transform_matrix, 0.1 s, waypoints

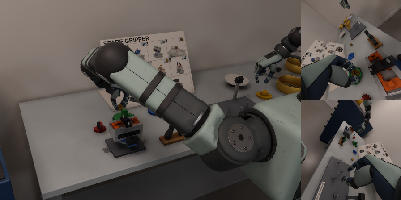R 430 -282 1018, 0 -1 -100, 42 91 -1, 10, tips 12 23 104, 12 56 105, 5 37 62, -8 34 55. L 560 257 954, -1 -2 -100, -32 95 -2, 15, tips 14 -25 104, 20 -54 105, 6 -52 105, -8 -36 47. Base. Camera -292 611 1520, 75 -42 -51, -45 -89 6
right matrix: -0.905 0.425 -0.002 0.430 0.425 0.905 -0.006 -0.282 -0.001 -0.006 -1.000 1.018; gripper: 0.010; thumb: 0.012 0.023 0.104; index: 0.012 0.056 0.105; middle: 0.005 0.037 0.062; ring: -0.008 0.034 0.055
left matrix: -0.948 -0.317 -0.012 0.560 -0.317 0.948 -0.020 0.257 0.017 -0.015 -1.000 0.954; gripper: 0.015; thumb: 0.014 -0.025 0.104; index: 0.020 -0.054 0.105; middle: 0.006 -0.052 0.105; ring: -0.008 -0.036 0.047
base: 0.000 0.000 0.000

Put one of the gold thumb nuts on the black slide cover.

right matrix: -0.905 0.424 -0.003 0.431 0.424 0.905 -0.007 -0.281 0.000 -0.007 -1.000 1.018; gripper: 0.011; ring: -0.008 0.034 0.056
left matrix: -0.954 -0.301 -0.013 0.559 -0.300 0.954 -0.020 0.258 0.018 -0.015 -1.000 0.956; gripper: 0.001; thumb: 0.014 -0.034 0.102; index: 0.019 -0.049 0.103; middle: 0.005 -0.048 0.103; ring: -0.008 -0.035 0.047
